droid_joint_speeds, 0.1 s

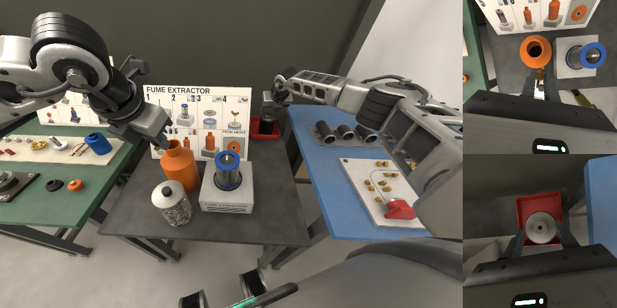R joints 81 41 -89 54 -108 57 33, 664 -381 133, 46 -12 -88, -25 -97 0, 62. L joints 91 32 -77 116 -101 92 44, 425 56 270, 31 -14 -94, -60 -79 -9, 17. Torso joints 404. Base. Head -17 47. Camera 117 -24 517, 65 -20 -73, -30 -95 0

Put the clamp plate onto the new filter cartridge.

[-0.04, -0.09, 0.01, -0.17, 0.03, -0.06, -0.08, 0.44, 0.00, 0.00, 0.00, 0.00, 0.00, 0.00, 0.00, 1.00, 0.000, 0.000, 0.000, 0.00, 0.00, 0.00]
